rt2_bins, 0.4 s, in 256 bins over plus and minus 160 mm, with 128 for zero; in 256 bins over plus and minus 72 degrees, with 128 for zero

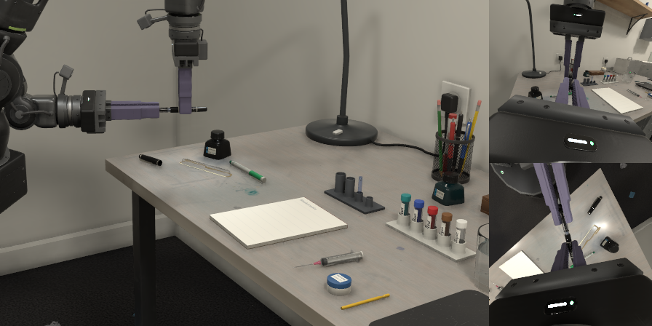R 394 -453 896, 0 -1 -100, 94 35 0, 12. L 372 -393 890, 34 -94 0, -93 -34 -12, 10. Camera -1156 -909 1348, 92 19 -33, 22 -98 3

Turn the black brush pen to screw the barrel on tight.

0 128 128 128 128 128 128 238 129 128 128 162 52 115 239
